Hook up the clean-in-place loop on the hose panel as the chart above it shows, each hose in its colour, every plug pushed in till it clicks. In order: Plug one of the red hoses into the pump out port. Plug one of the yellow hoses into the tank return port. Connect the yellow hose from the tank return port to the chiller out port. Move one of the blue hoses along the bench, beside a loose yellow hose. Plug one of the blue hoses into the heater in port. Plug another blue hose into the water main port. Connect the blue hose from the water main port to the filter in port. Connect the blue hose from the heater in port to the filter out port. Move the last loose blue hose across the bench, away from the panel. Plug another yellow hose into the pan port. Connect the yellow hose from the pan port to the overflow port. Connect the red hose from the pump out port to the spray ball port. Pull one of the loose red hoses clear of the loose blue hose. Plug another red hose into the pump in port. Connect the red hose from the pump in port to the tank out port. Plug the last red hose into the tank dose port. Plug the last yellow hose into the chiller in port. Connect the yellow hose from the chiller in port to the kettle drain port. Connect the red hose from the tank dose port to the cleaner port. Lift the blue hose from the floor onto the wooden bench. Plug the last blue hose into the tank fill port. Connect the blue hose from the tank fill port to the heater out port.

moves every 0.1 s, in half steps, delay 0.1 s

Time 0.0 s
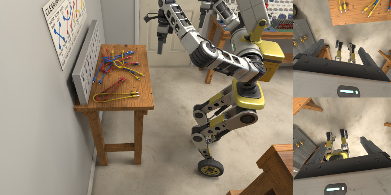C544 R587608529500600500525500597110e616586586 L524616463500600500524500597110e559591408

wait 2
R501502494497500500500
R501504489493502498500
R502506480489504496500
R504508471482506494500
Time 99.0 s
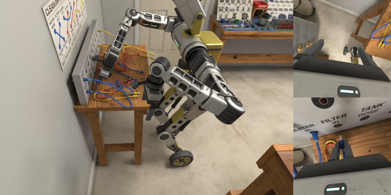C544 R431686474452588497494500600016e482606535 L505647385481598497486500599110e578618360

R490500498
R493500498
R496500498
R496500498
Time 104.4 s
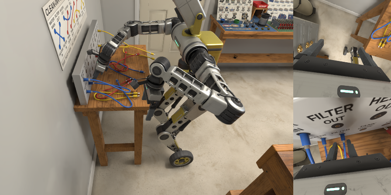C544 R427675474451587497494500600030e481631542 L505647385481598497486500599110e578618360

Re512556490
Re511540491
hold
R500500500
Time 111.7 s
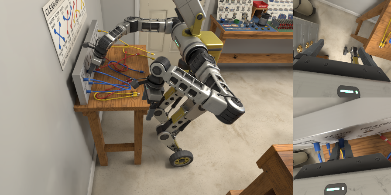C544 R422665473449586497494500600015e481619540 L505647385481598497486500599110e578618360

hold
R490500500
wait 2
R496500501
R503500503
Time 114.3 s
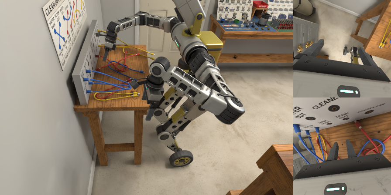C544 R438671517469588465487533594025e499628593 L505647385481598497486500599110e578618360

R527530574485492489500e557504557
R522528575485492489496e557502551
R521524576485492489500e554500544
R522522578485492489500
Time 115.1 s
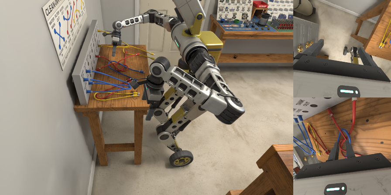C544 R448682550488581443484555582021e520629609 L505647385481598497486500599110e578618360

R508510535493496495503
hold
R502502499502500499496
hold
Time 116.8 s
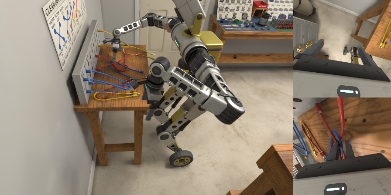C544 R447694546491580441483557580020e516634606 L505647385481598497486500599110e578618360

R500500500500500500480
hold
hold
R498500501
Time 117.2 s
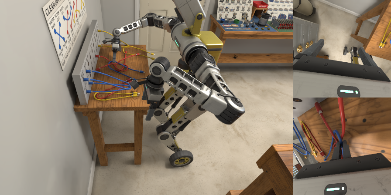C544 R447694546491580441483557580007e516634606 L505647385481598497486500599110e578618360

hold
hold
hold
hold
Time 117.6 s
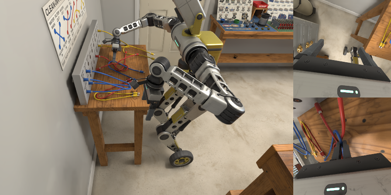C544 R447694546491580441483557580007e516634606 L505647385481598497486500599110e578618360

hold
hold
hold
hold
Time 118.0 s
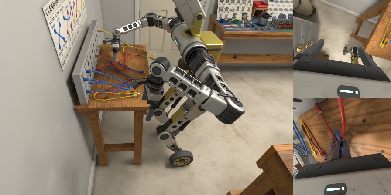C544 R447694546491580441483557580007e516634606 L505647385481598497486500599110e578618360

R487480506501502502500
R472460510503506503500
R462450513503508503500
R460450512504508505500e485480494
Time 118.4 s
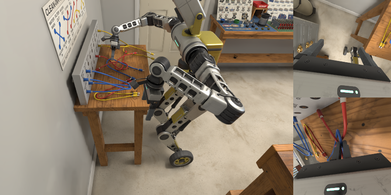C544 R442688548488581442485556581007e515633606 L505647385481598497486500599110e578618360

R465446505504506505500
R474442493504506505500
R485440479505506506500
R495440465505504506500
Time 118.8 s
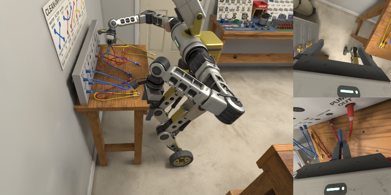C544 R436676547482582446487553584007e512629605 L505647385481598497486500599110e578618360

R501440460505502506500
R501440460504502505500
R500442459504502505500
R500446456504502505500
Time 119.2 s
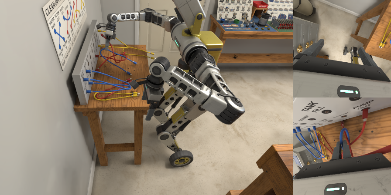C544 R436663539478583449487549586007e510626603 L505647385481598497486500599110e578618360

R503452451505502506500
R508458447504500505500
R511464441504500505500
R513466440505500503500e474480478
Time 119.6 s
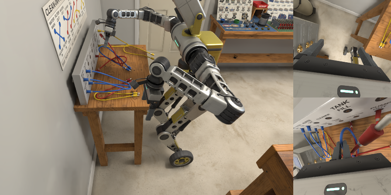C544 R438654527475584453485545588007e505623599 L505647385481598497486500599110e578618360

R512468439504498502500e470476473
R510468437503498503500e469482469
R510468437503500503500
R515466439504500505500
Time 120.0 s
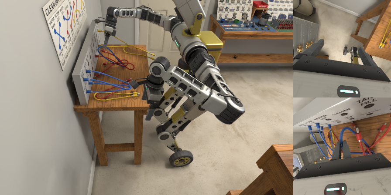C544 R440647514473585455484542589007e498619593 L505647385481598497486500599110e578618360

R516466440504498505500
R513468440503498503500
R510468443503500503500
R511470450503500503500
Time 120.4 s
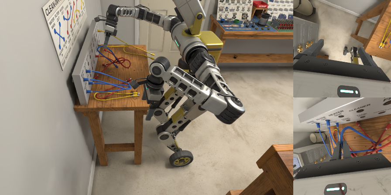C544 R443640501471586457482539590007e492615584 L505647385481598497486500599110e578618360

R507480471
hold
R499498498
hold
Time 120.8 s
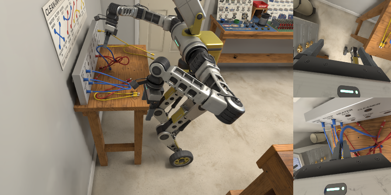C544 R443637498470586458481538591007e491613581 L505647385481598497486500599110e578618360

R502500499
hold
hold
hold
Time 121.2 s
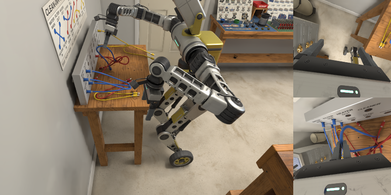C544 R443638497470586458481538591007e491613581 L505647385481598497486500599110e578618360

hold
hold
hold
hold
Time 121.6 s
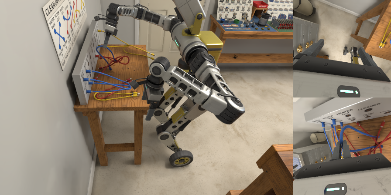C544 R443638497470586458481538591007e491613581 L505647385481598497486500599110e578618360

hold
hold
hold
hold
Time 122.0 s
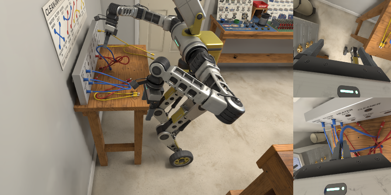C544 R443638497470586458481538591007e491613581 L505647385481598497486500599110e578618360

hold
hold
hold
hold
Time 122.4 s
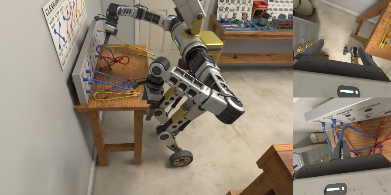C544 R443638497470586458481538591007e491613581 L505647385481598497486500599110e578618360

hold
hold
hold
hold
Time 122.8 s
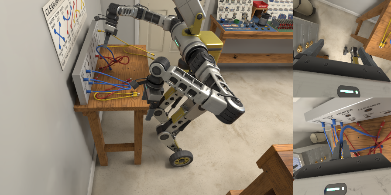C544 R443638497470586458481538591007e491613581 L505647385481598497486500599110e578618360

hold
hold
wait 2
R503492482500500500500
R508486465501500502500
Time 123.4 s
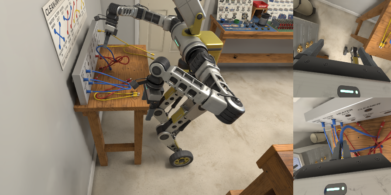C544 R444637496470586458481538591007e490613580 L505647385481598497486500599110e578618360

R509484457e486480467
R506486457501498502500
R505484459
R508486460
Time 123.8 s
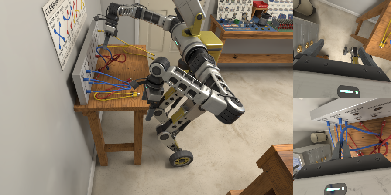C544 R445634487470586459480536591007e487610573 L505647385481598497486500599110e578618360

R508484460500500503500
R507482458
R507480458
R509480457500498500500
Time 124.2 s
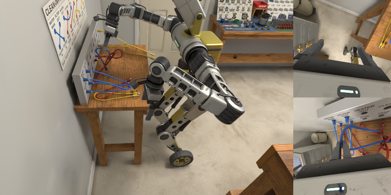C544 R446631479469586460479535591008e485607566 L505647385481598497486500599110e578618360

R510482456500498503500
R510484458
R508490472
hold
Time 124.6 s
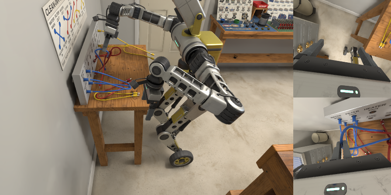C544 R448629471468586460478534591007e483605559 L505647385481598497486500599110e578618360

R502496496
hold
hold
hold
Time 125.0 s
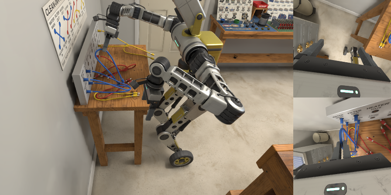C544 R448628471468585459478535591007e483605559 L505647385481598497486500599110e578618360

hold
hold
hold
hold
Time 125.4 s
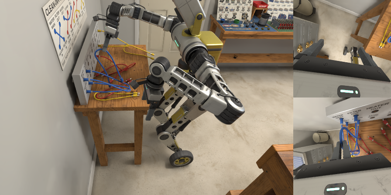C544 R448628471468586459478535591007e483605559 L505647385481598497486500599110e578618360

hold
hold
hold
hold
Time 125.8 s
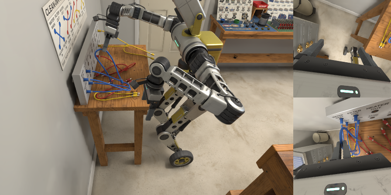C544 R448628471468586459478535591007e483605559 L505647385481598497486500599110e578618360

hold
hold
hold
hold
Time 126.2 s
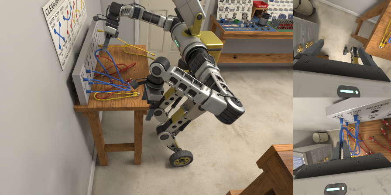C544 R448628471468586459478535591007e483605559 L505647385481598497486500599110e578618360

hold
hold
hold
hold
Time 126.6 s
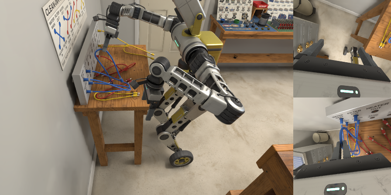C544 R448628471468586459478535591007e483605559 L505647385481598497486500599110e578618360

hold
hold
hold
hold
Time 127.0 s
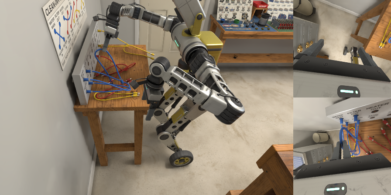C544 R448628471468586459478535591007e483605559 L505647385481598497486500599110e578618360

hold
hold
hold
hold
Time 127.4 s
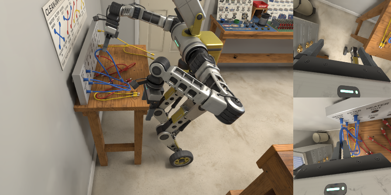C544 R448628471468586459478535591007e483605559 L505647385481598497486500599110e578618360

hold
hold
hold
hold
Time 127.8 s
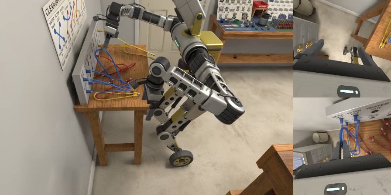C544 R448628471468586459478535591007e483605559 L505647385481598497486500599110e578618360

hold
hold
hold
hold
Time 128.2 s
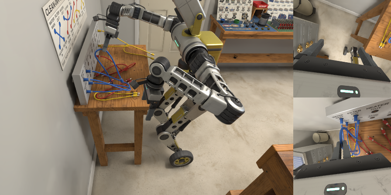C544 R448628471468586459478535591007e483605559 L505647385481598497486500599110e578618360

hold
hold
R514492514506518498500
R530486527513538494500e509460495
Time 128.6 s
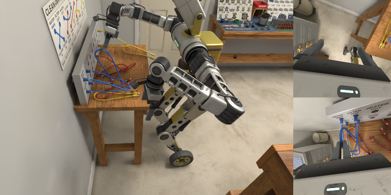C544 R449628472467586462483534593007e484604559 L505647385481598497486500599110e578618360

R545482536516552492500e512448490
R554482544517558489500
R559488550514562486500
R560496554513562484500
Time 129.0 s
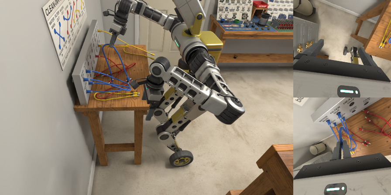C544 R460624481463592487524523594007e486594557 L505647385481598497486500599110e578618360

R560506557512556483500e518460506
R561514559510552481500e526452520
R561520559508546481500e526462528
R560526557506542482500
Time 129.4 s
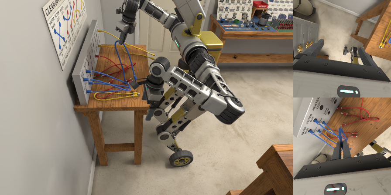C544 R473627493474596507561511579007e491585561 L505647385481598497486500599110e578618360

R556530552504540483500
R553534552503538485500e499520534
R548540556500532487500
R541546562500526490500
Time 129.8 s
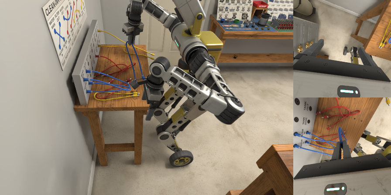C544 R485634505487598514581502559007e492589569 L505647385481598497486500599110e578618360

R531552566501520494500
R522556568500514497500
R519558570499510498500
R520558569500510500500
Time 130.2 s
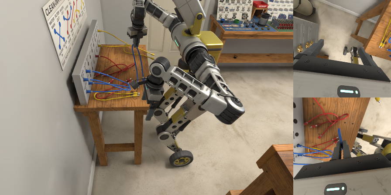C544 R490646520491598515587500549007e496596584 L505647385481598497486500599110e578618360

R521556566500510500500
R520558562502510499500
R518562560500512500500
R515566560500512500500
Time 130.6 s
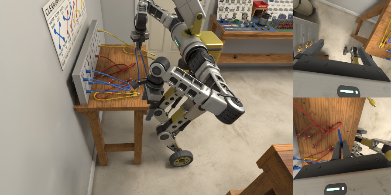C544 R494659533493598516591500542007e504605597 L505647385481598497486500599110e578618360

R511566558500510500500
R507568559500510500500
R507568562500512500500
R507566562500512500500
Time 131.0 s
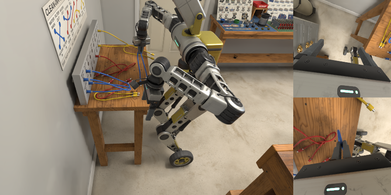C544 R497674546494599516594500534007e516615608 L505647385481598497486500599110e578618360

R505562560501510502500
R503560554501508502500
R502556547500506500500
R502552540
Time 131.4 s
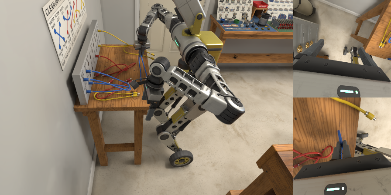C544 R498688558495599516596500528007e529620614 L505647385481598497486500599110e578618360

R501546533
R503540529
R504540530
R503542529
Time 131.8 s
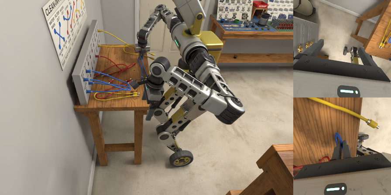C544 R498697565495599517596500528007e535622616 L505647385481598497486500599110e578618360

R501528520
hold
hold
hold
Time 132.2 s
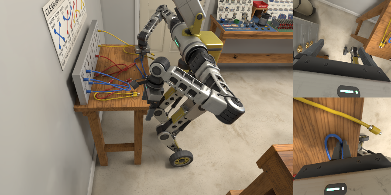C544 R499700567495599516596500528007e537622617 L505647385481598497486500599110e578618360

hold
R500500500501502502519
hold
R500502500502500499500
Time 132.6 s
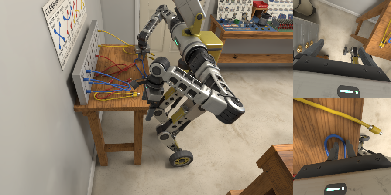C544 R498700568495598517596501527026e537622616 L505647385481598497486500599110e578618360

hold
R502496499499500498500
R502472496490498498500
R502448496483490496500
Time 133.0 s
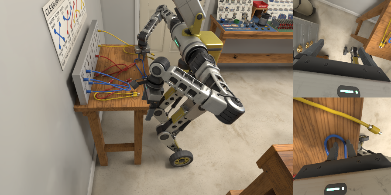C544 R499698567496599514596500528026e538622617 L505647385481598497486500599110e578618360

R498450501485468494500
R497466505491444495500
R496478508493434495500e533504502
R498484510496432495504e527508501
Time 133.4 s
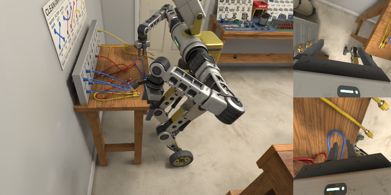C544 R498690568497600505581500559026e547622618 L505647385481598497486500599110e578618360

R498488510497432497500
R499492511499430498500
R499494511499430498500
R499494511500432497500
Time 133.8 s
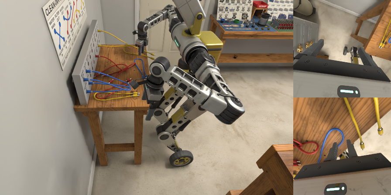C544 R498687570497600501541500591030e551622619 L505647385481598497486500599110e578618360

R498494510500432497500
R500496510499430498500
R500498510500430500500
R502498512501432502500
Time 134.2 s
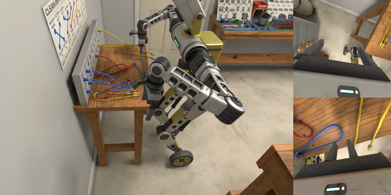C544 R498687572498600500491500600030e554622619 L505647385481598497486500599110e578618360

R503498510501432502503e517506499
R505498509498432501500e520510499
R504500507497430503496
R505500509498430504500
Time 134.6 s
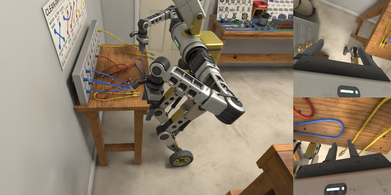C544 R499686574497600497443500582029e558623619 L505647385481598497486500599110e578618360

R508502509498432504500
R509502508495432504500
R509504508493432504500
R511504507491432505500e527506496
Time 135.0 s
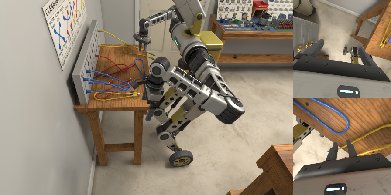C544 R500687576496600492410500544029e563623618 L505647385481598497486500599110e578618360

R515506503490432503504e526506497
R518506503488432502500e520506496
R519508505487432500497
R521508503486432499500
